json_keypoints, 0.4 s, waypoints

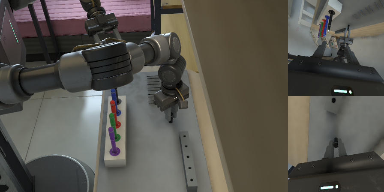R 610 -257 946, 0 0 -100, -94 -34 0, 14. L 459 -34 1112, 20 -85 -48, 97 23 0, 60. Base. Camera 382 -942 1742, 14 70 -70, 97 -24 -4
{"right": {"points": [609.8, -257.5, 1066.4, 626.0, -251.5, 946.4, 593.9, -263.3, 946.3]}, "left": {"points": [434.6, 67.7, 1169.6, 497.3, -25.5, 1111.6, 419.8, -43.5, 1111.4]}, "base": [0.0, 0.0, 0.000]}

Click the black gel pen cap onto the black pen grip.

{"right": {"points": [566.2, -226.3, 1116.4, 572.5, -218.5, 996.4, 559.7, -233.9, 996.4]}, "left": {"points": [434.7, 67.0, 1170.5, 497.1, -26.3, 1112.3, 419.6, -44.2, 1112.2]}, "base": [0.1, 0.0, 0.000]}
